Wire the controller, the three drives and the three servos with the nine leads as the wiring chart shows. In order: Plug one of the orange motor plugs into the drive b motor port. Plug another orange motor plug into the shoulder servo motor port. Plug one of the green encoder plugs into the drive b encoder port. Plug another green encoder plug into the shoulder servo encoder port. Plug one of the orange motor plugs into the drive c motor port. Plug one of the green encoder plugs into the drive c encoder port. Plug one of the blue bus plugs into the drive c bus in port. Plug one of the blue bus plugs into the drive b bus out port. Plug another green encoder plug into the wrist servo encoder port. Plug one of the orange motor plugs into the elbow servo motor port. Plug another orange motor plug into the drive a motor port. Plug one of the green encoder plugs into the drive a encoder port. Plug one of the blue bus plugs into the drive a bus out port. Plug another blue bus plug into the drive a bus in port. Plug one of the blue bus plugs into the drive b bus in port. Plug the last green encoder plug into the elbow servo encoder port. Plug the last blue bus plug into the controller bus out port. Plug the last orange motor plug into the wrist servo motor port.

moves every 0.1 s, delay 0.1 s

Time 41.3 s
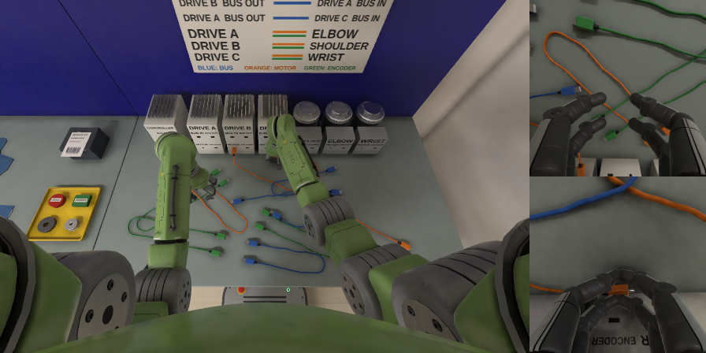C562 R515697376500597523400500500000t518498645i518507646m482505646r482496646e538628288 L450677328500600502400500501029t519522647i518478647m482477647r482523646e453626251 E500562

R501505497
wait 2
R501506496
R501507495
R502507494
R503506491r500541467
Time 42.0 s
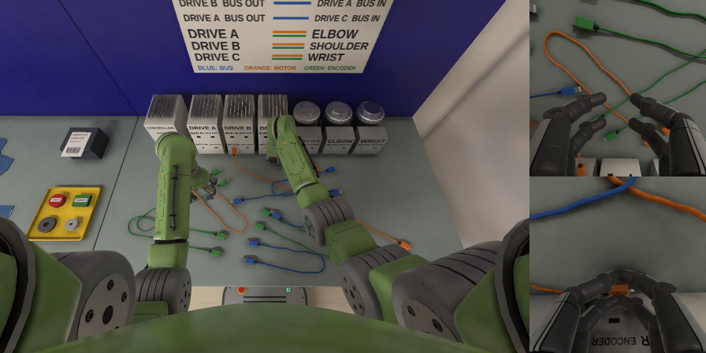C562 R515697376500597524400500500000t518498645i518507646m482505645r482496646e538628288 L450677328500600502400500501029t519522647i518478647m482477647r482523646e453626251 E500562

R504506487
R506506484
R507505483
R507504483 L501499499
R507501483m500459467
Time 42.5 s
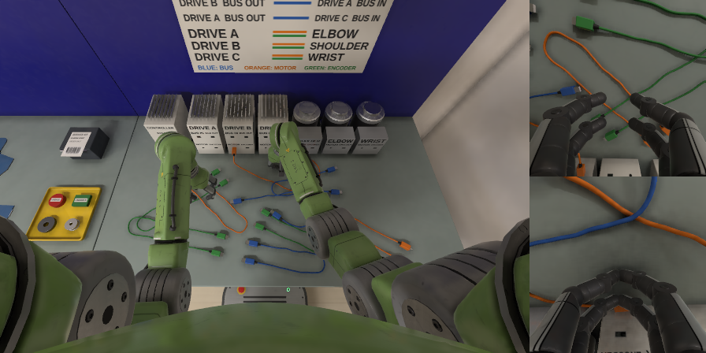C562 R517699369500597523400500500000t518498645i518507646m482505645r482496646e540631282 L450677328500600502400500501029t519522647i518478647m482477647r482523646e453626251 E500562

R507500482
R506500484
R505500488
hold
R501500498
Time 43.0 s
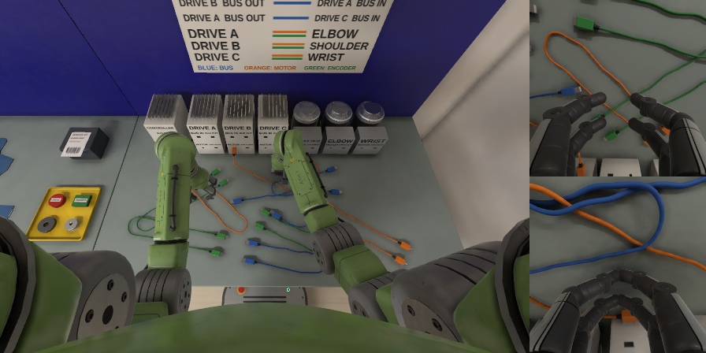C562 R520699362500597523400500500000t518498645i518507646m482505645r482496646e543634275 L450677328500600502400500501029t519522647i518478647m482477647r482523646e453626251 E500562

hold
hold
R508497501499500500500
R517494504498500500500
R524492508497500500500
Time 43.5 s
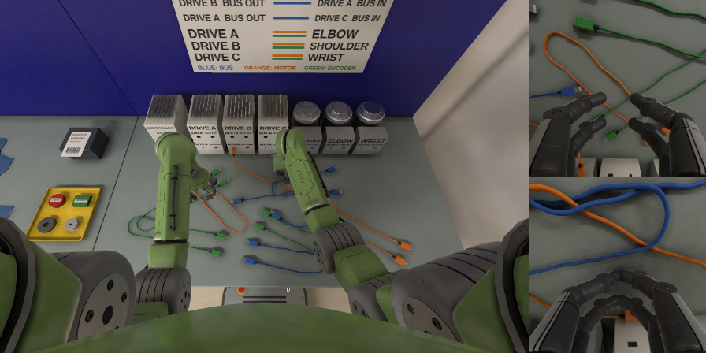C562 R521698362500598522400500500000t518498645i518507646m482505645r482496646e543634275 L450677328500600502400500501029t519522647i518478647m482477647r482523646e453626250 E500562

R528491510495500500500
R530491512494500500500
R531493513493500500500
R530496513493500500500
R530498513494501500500
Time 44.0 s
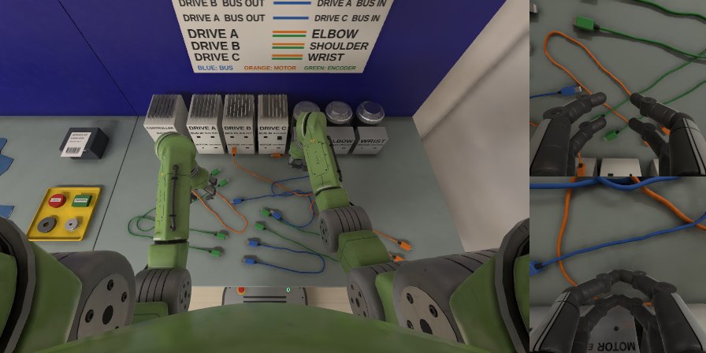C562 R537694369500599511400500499000t518498645i518507646m482505645r482496646e546630284 L450677328500600502400500501029t519522647i518478647m482477647r482523646e453626250 E500562

R528500513495500500500
R525503511496500500500
R517507507
R508511503500500499500
R503510501
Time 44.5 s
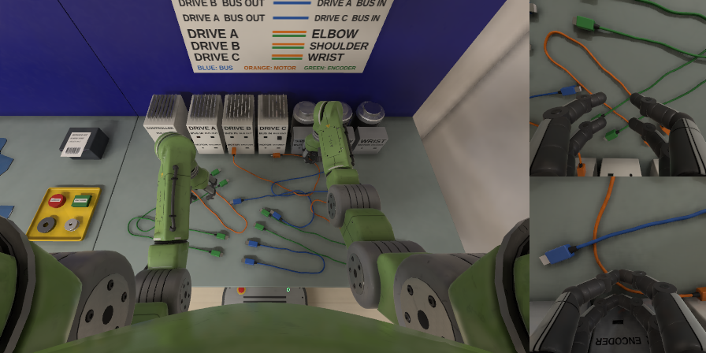C562 R549697374499600503400499500000t518498645i518507646m482505645r482496646e551624295 L450677328500600502400500501029t519522647i518478647m482477647r482523646e453626250 E500562

R501506500
R500503499
hold
hold
R499500494
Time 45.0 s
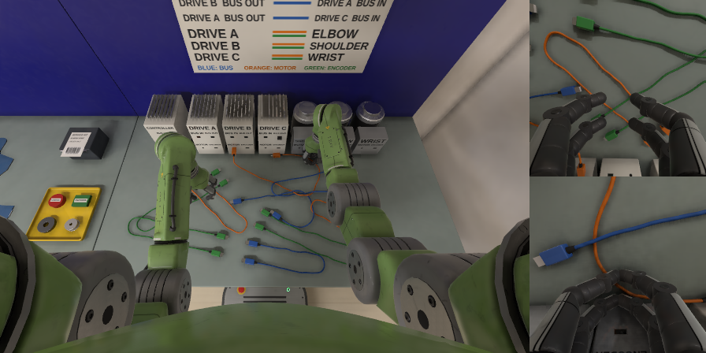C562 R550700375500600504400500500000t518498645i518507646m482505645r482496646e551624296 L450677328500600502400500501029t519522647i518478647m482477647r482523646e453626250 E500562

R498500489
R496500485
R494500484t500530479
R491501485
R489501487
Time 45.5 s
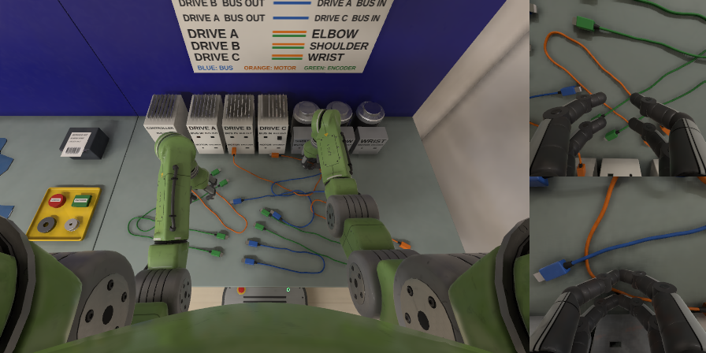C562 R548700369500600504400500500000t518498645i518507646m482505645r482496646e550627291 L450677328500600502400500501029t519522647i518478647m482477647r482523646e453626250 E500562

R487501490
R486501492
R484501493
R484500495
R486500496
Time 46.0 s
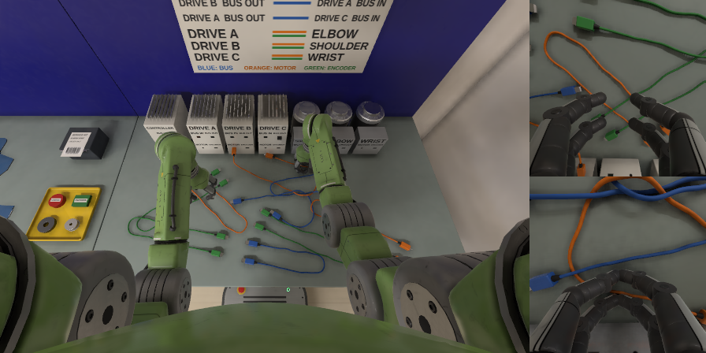C562 R541700365500600504400500500000t518498645i518507646m482505645r482496646e548629286 L450677328500600502400500501029t519522647i518478647m482477647r482523646e453626250 E500562

R490501497
R495501497
hold
hold
hold
R499494501
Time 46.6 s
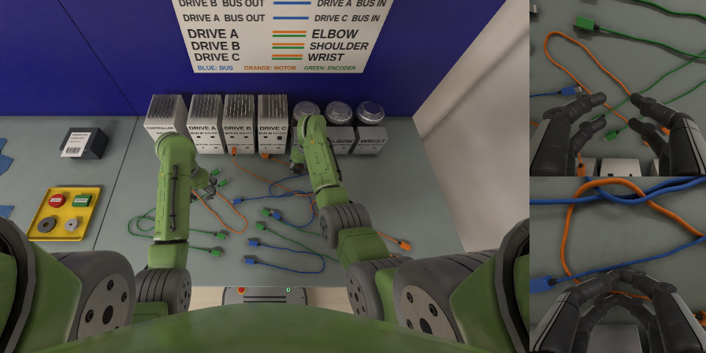C562 R537700364500600504400500500000t518498645i518507646m482505645r482496646e547629285 L450677328500600502400500501029t519522647i518478647m482477647r482523646e453626250 E500562

R496487503
R487486507502500500500
R477490509502500500500
R472494510502500500500
R471496510503500500500
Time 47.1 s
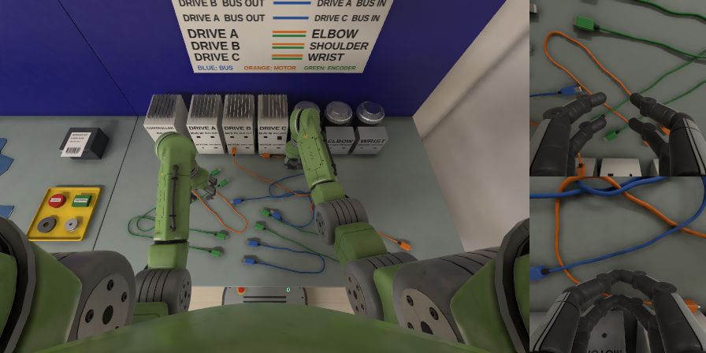C562 R530695368500600506400500500000t518498645i518507646m482505645r482496646e544628288 L450677328500600502400500501029t519522647i518478647m482477647r482523646e453626250 E500562

R474498509t500529479
R479498507
R486499504501500501500
R491499502
R496499500501500500500
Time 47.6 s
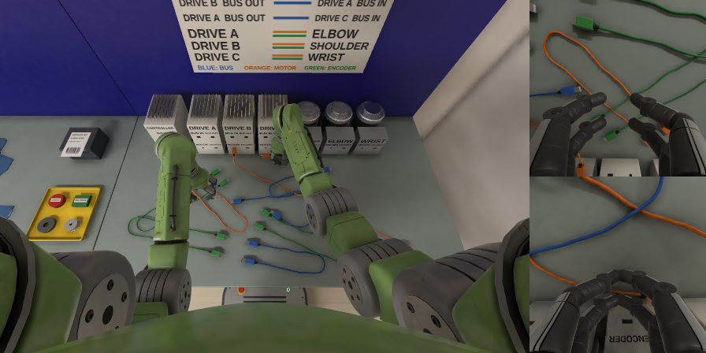C562 R519694372500600508400500500000t518498645i518507646m482505645r482496646e539625292 L450677328500600502400500501029t519522647i518478647m482477647r482523646e453626250 E500562

hold
hold
hold
R494499500501500500500t500525482i500462472m500463472r500537471
R487498500502500500500t500509493i500481488m500482488r500518488
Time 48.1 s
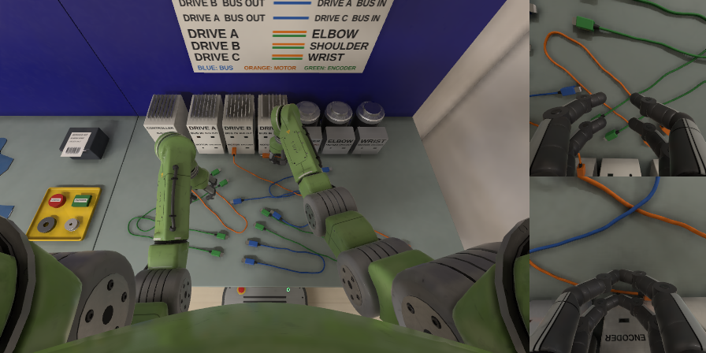C562 R517694372500600509400500500000t518498645i518507646m482505645r482496646e538625292 L450677328500600502400500501029t519522647i518478647m482477647r482523646e453626250 E500562

R481496499504500500500t500488500i500506499m500507499r500492499
R477496499505500500500t500481501i500516501m500517501r500482501
R476497500506500500500
R477498502506500501500
R479500502505500501500
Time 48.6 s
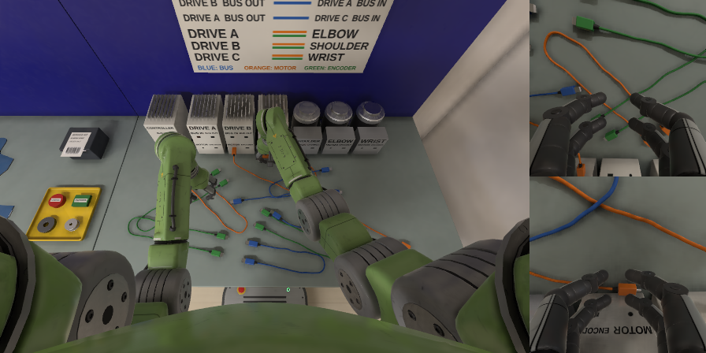C562 R507693373500599516400501500020t518481646i518517646m482517646r482483646e534626291 L450677328500600502400500501029t519522647i518478647m482477647r482523646e453626250 E500562

R482501502504500500500
R487500501503500500500
R492499500
R496500499
hold
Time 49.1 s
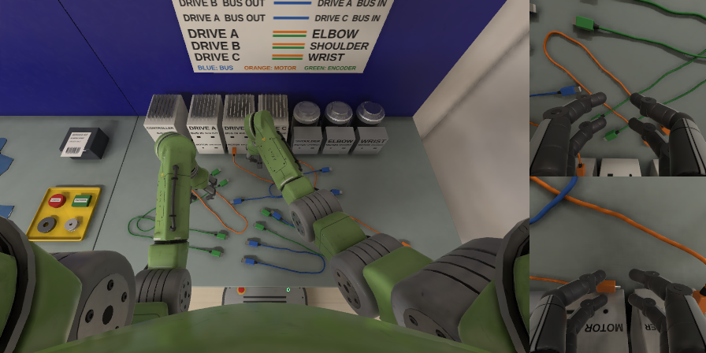C562 R498693374500598522400500500028t518478646i518522647m482522646r482478647e531625290 L450677328500600502400500501029t519522647i518478647m482477647r482523646e453626250 E500562

R501499499
hold
hold
hold
R500503501
R500507503
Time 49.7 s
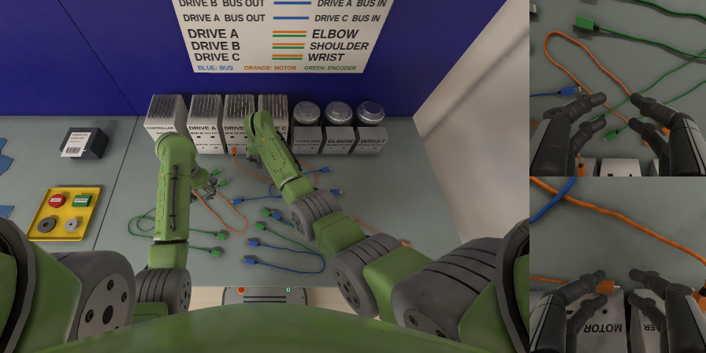C562 R498693374500597522400500500028t518478646i518522647m482522646r482478647e531625290 L450677328500600502400500501029t519522647i518478647m482477647r482523646e453626250 E500562

R501508503
R501507501
R501505500
R501504498
hold
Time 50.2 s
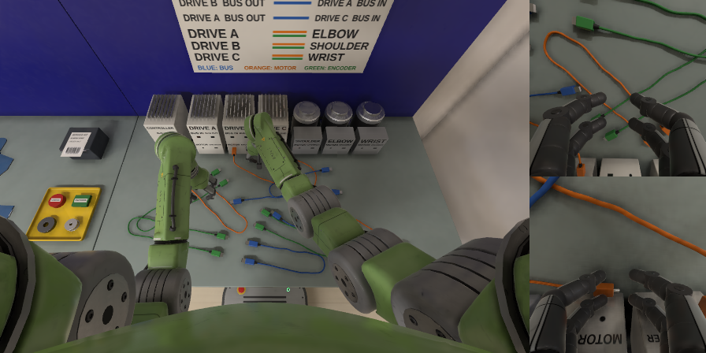C562 R498697376500597522400500500028t518478646i518522647m482522646r482478646e530625292 L450677328500600502400500501029t519522647i518478647m482477647r482523646e453626250 E500562

hold
hold
R502503494
R504503489r500498501
R505503485
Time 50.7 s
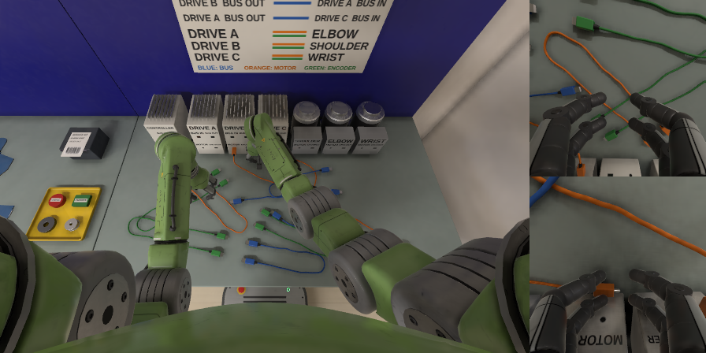C562 R498697376500597523400500500028t518478646i518522647m482522646r482479646e530625292 L450677328500600502400500501029t519522647i518478647m482477647r482523646e453626250 E500562

R506502484r500497502
R506502487r500496502
R504501490r500496502
hold
R501499498r500500499
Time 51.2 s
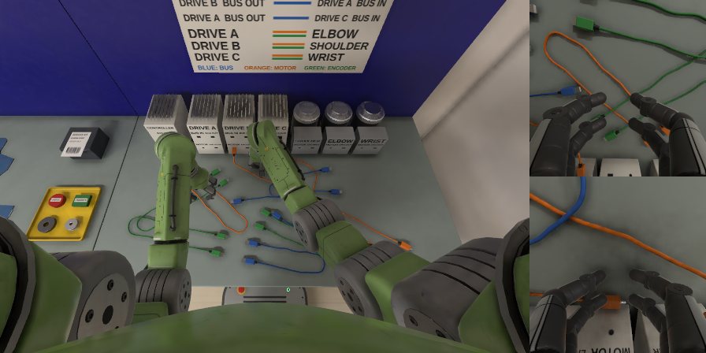C562 R500698370500597523400500500028t518478646i518522647m482522646r482478647e533629286 L450677328500600502400500501029t519522647i518478647m482477647r482523646e453626251 E500562

Rr500502499
hold
Rt500497500i500503500m500503500r500498500
R500498499t500493500i500506500m500507500r500494500
R501497499m500506500
R503497502499500500500
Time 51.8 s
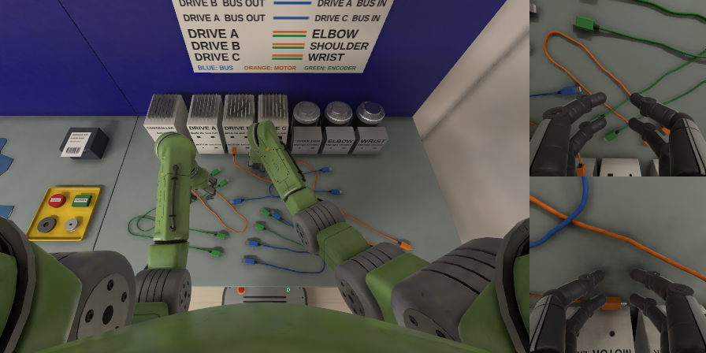C562 R501698369500597522400500500033t518475646i518524647m482524647r482476647e533629285 L450677328500600502400500501029t519522647i518478647m482477647r482523646e453626250 E500562

R506498504497500500500
R507500507494500500500
R507501508492500500500
R504501506494500500500
R502502504496500500500
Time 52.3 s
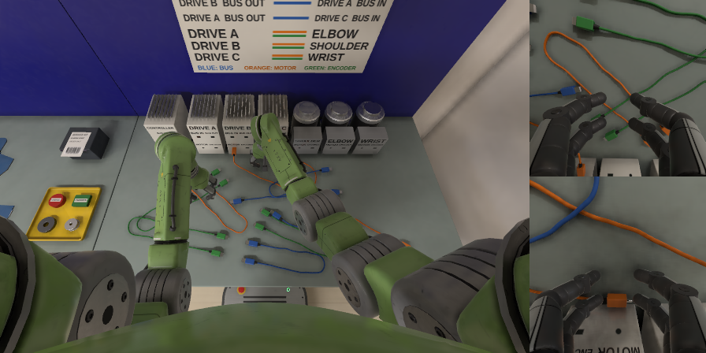C562 R503698372500599514400500500041t518471646i518528647m482528647r482472647e532625292 L450677328500600502400500501029t519522647i518478647m482477647r482523646e453626250 E500562

hold
hold
hold
hold
Rt500502500i500497500m500497500r500503500
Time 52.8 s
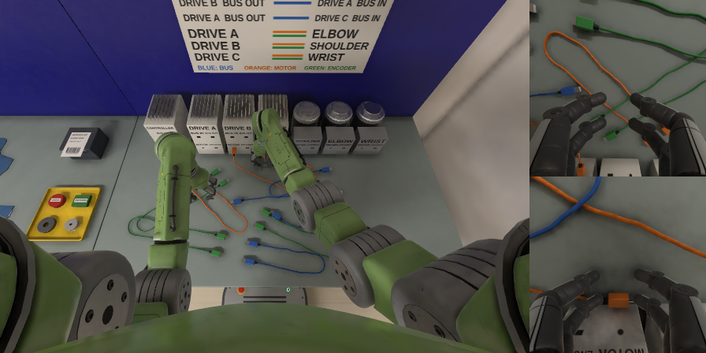C562 R503698373500599510400500500041t518471646i518528647m482528647r482472647e532623295 L450677328500600502400500501029t519522647i518478647m482477647r482523646e453626250 E500562

Rt500504500i500495500m500495500r500506500
Ri500495500
Rt500504500i500495500m500495500r500506500
Rt500504500i500495500m500495500r500506500
Rt500504500i500495500m500499500r500501499
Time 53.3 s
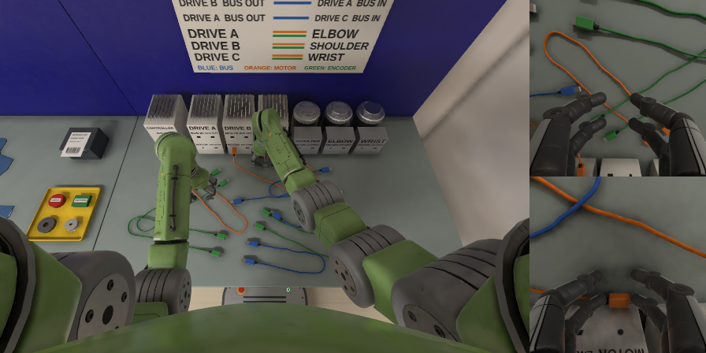C562 R503698373500599511400500500032t518475646i518523647m482524647r482476647e532623295 L450677328500600502400500501029t519522647i518478647m482477647r482523646e453626250 E500562

R501500499t500504500i500495500m500500499r500501499
Rt500504500i500495500m500500499
Rt500504501i500495500
Rt500504500i500495500m500500501
Rt500504500i500495500m500500501
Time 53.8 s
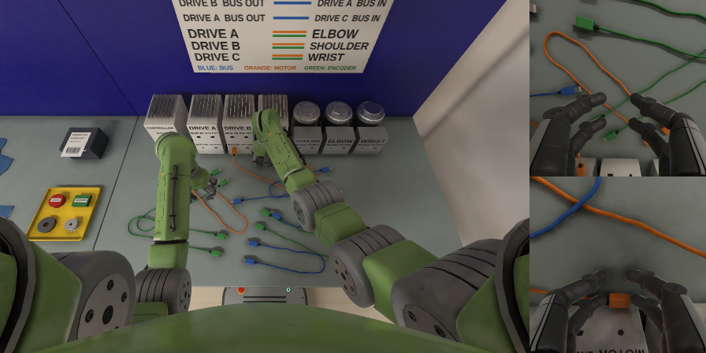C562 R504699373500599511400500500020t518481646i518517647m482524646r482476647e532623295 L450677328500600502400500501029t519522647i518478647m482477647r482523646e453626250 E500562

Rt500505500i500495500
Rt500505500i500495500
Rt500505500i500495500m500500499
Rt500505500i500495500
Rt500505500i500495500
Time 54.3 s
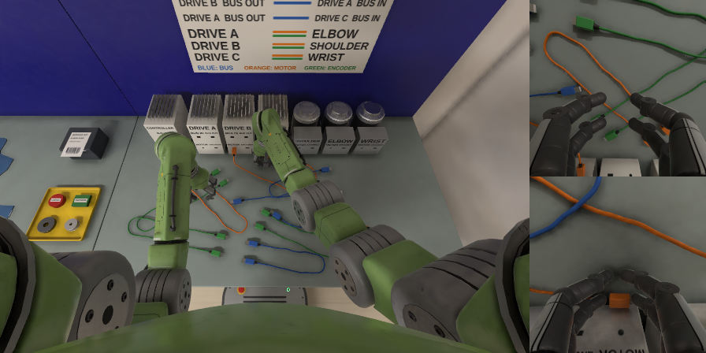C562 R504699373500599511400500500005t518488647i518509647m482525647r482476647e532623295 L450677328500600502400500501029t519522647i518478647m482477647r482523646e453626250 E500562

Rt500505500
Rt500501500i500499500m500499500
Rt500503498i500493497m500493499r500507498
Rt500508496i500486493m500486496r500514496
Rt500513493i500480489m500480493r500521493
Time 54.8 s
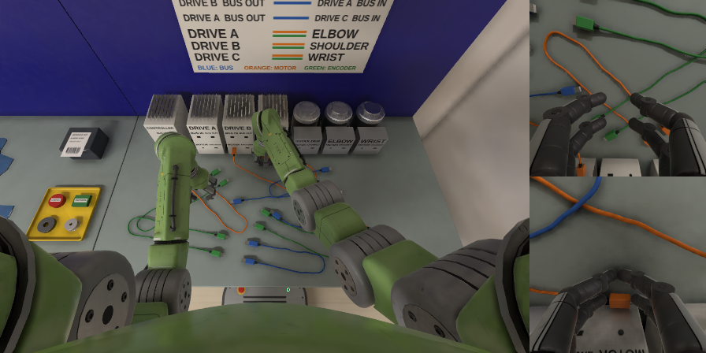C562 R504699373500599511400500500000t518492647i518506647m482524646r482477647e532623295 L450677328500600502400500501029t519522647i518478647m482477647r482523646e453626250 E500562

Rm500480493r500521492
Rr500521492
Rm500482494
hold
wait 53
R501498494
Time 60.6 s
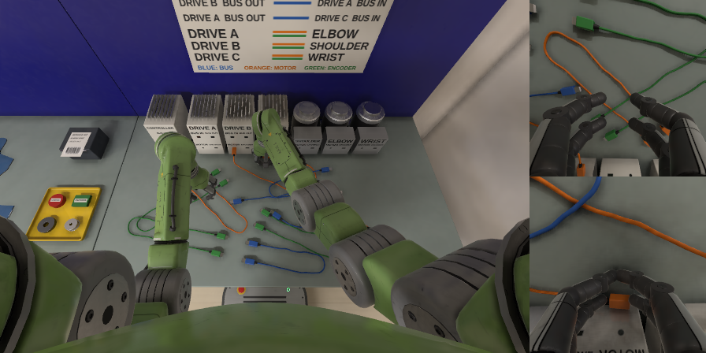C562 R504699373500599511400500500000t518494646i518504646m482522646r482477647e532623295 L450677328500600502400500501029t519522647i518478647m482477647r482523646e453626250 E500562

R502497488
R505497484
R509498484
R512499484
R512499484
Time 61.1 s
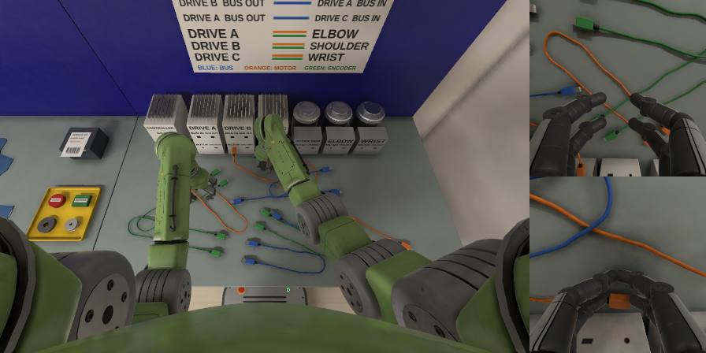C562 R506698366500599511400500500000t518494646i518504646m482522646r482477647e534627289 L450677328500600502400500501029t519522647i518478647m482477647r482523646e453626250 E500562

R512500484
R511501484
R507501486
R503501489
R501501494e501497497 Le500501501
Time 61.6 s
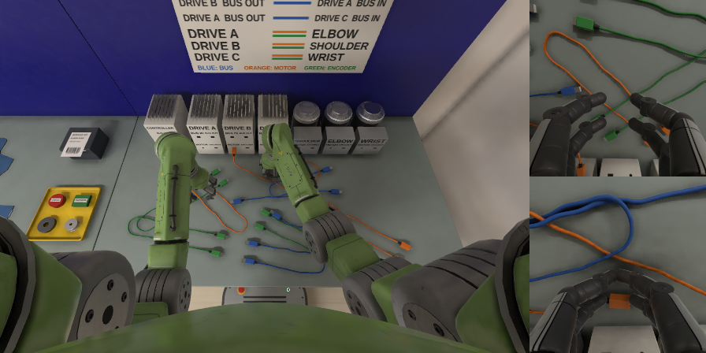C562 R511698359500599511400500500000t518494646i518504646m482522646r482477647e538632280 L450677328500600502400500501029t519522647i518478647m482477647r482523646e453626250 E500562

R500500498
hold
hold
hold
hold
hold
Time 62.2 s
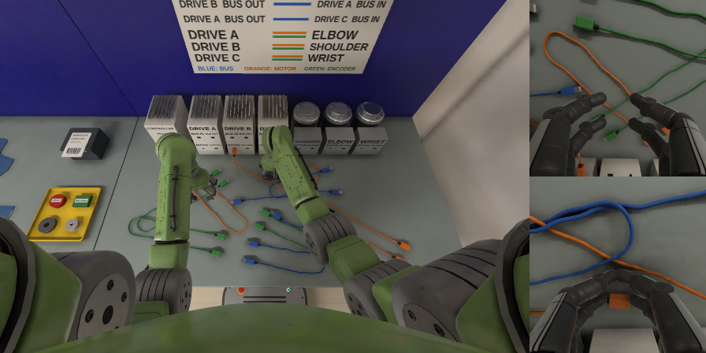C562 R511699358500599511400500500000t518494646i518504646m482522646r482477647e539632279 L450678328500600502400500501029t519522647i518478647m482477647r482523646e453627250 E500562

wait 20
Rt500510495i500484491m500483495r500520493
Rt500500498i500496496m500490497r500513496
Rt500487500i500513500m500499500r500502499
Rt500481501i500522501m500504501r500497500
Rm500505501
Rt500490501m500505501r500497500
Rm500502500
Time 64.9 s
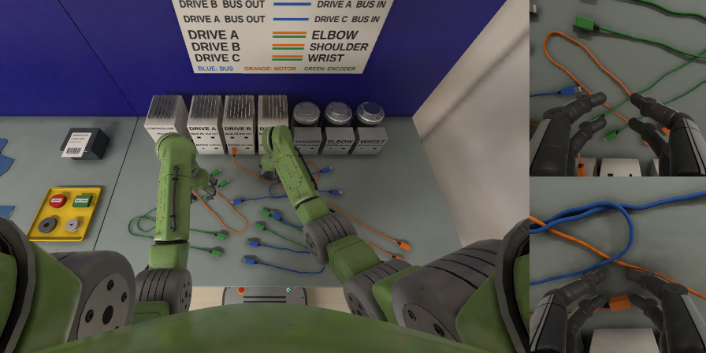C562 R511699358500599511400500500028t518477646i518521646m482525646r482475647e539632279 L450678328500600502400500501029t519522647i518478647m482477647r482523646e453627250 E500562

Rr500499500
hold
hold
R500496499
R500488499
R501482499500497500500
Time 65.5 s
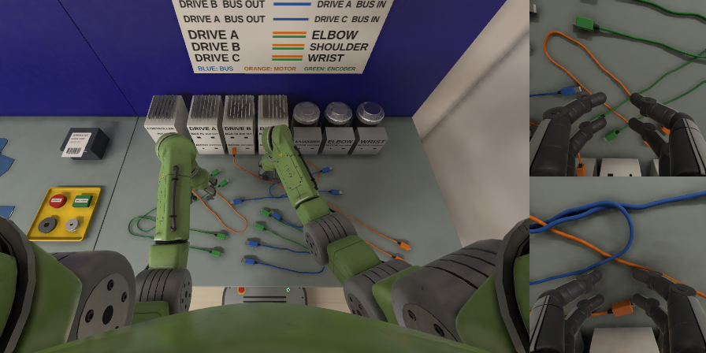C562 R511698358500599511400500500037t518473647i518526647m482526646r482473647e539632279 L450678328500600502400500501029t519522647i518478647m482477647r482523646e453627250 E500562

R503479501500491500500
R504480504499484500500
R504486504498477500500
R504491504498472500500
R504494503498470499500
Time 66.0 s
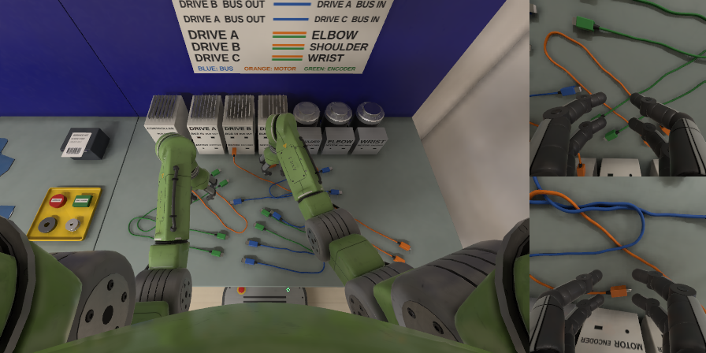C562 R512689360497600509404500471037t518473647i518526647m482526646r482473647e539629281 L450678328500600502400500501029t519522647i518478647m482477647r482523646e453627251 E500562

R504494503499470499500
R504494503499470499500
R504495503499470499500
R504494503499470499500
R503494503499470499500
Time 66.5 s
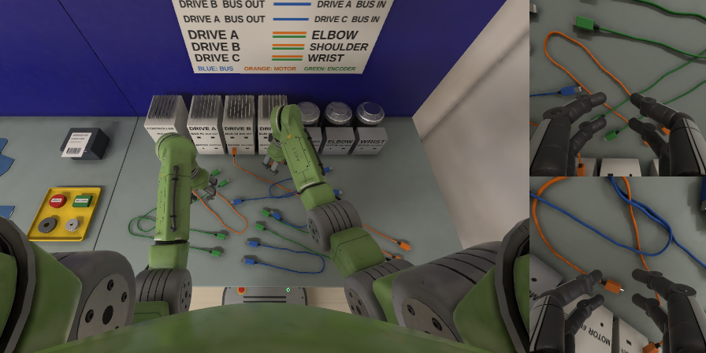C562 R514686362495600504435500424037t518473647i518526647m482526646r482473647e540625285 L450678328500600502400500501029t519522647i518478647m482477647r482523646e453627250 E500562

R504495503499470499500
R504495503500471499500
R504494504500471498500
R504493504500473498500
R504494503500478499500
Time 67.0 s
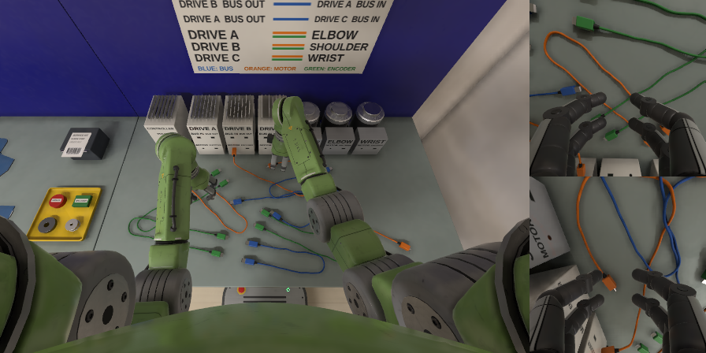C562 R516683364497600500485500401037t518473647i518526647m482526646r482473647e539621289 L450678328500600502400500501029t519522647i518478647m482477647r482523646e453627250 E500562

R503496502500485499500
R502497501500493500500
R501498499500498500500
hold
hold
R499506500504501500500t500504500i500496500m500496500r500504500
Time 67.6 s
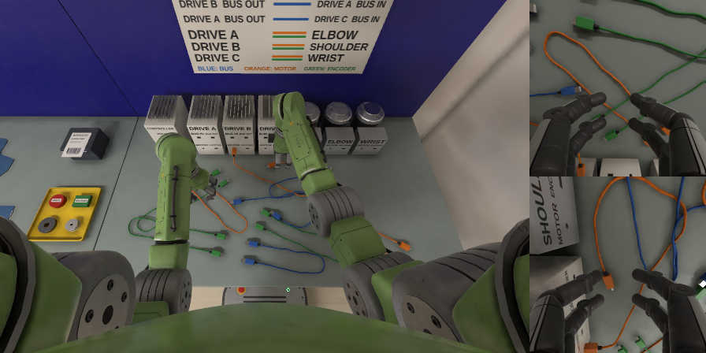C562 R517682365498600500504500400037t518473647i518526647m482526646r482473647e539619290 L450678328500600502400500501029t519522647i518478647m482477647r482523646e453627250 E500562

R498514501508503500500t500505499i500493498m500494499r500507498
R498520502512504500500t500515495i500478492m500479493r500522492
R498521503514504500500t500501500i500498500m500499500r500502500
R498521505510503500500t500510497i500487496m500487496r500514496
R499519507t500494503i500510504m500509504r500490504
